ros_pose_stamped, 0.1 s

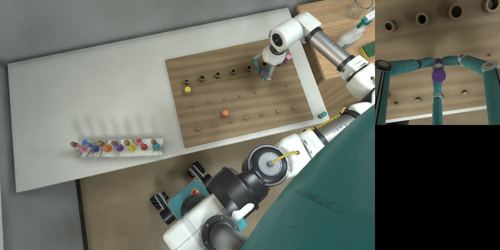R 303 -575 119, 0 0 -100, -92 -40 0, 14, tips 0 -11 199, 11 7 199, -14 8 199. Base. Camera 91 1 1212, 20 -16 -97, -62 -79 0
pose: {position: {x: 0.3026, y: -0.5752, z: 0.1194}, orientation: {x: -0.837, y: 0.548, z: -0.002, w: 0.000}}
gripper: {position: 0.0142}
thumb: {thumb_x: 0.0000, thumb_y: -0.0110, thumb_z: 0.1985}
index: {index_x: 0.0114, index_y: 0.0071, index_z: 0.1989}
middle: {middle_x: -0.0140, middle_y: 0.0080, middle_z: 0.1988}
base: {forward: 0.0000, left: 0.0000, turn_left: 0.000}

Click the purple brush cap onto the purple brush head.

pose: {position: {x: 0.3220, y: -0.5120, z: 0.1290}, orientation: {x: -0.836, y: 0.548, z: 0.001, w: 0.002}}
gripper: {position: 0.0002}
thumb: {thumb_x: 0.0000, thumb_y: -0.0014, thumb_z: 0.1952}
index: {index_x: -0.0014, index_y: 0.0009, index_z: 0.1939}
middle: {middle_x: -0.0010, middle_y: 0.0000, middle_z: 0.1938}
base: {forward: 0.0000, left: -0.0001, turn_left: 0.000}
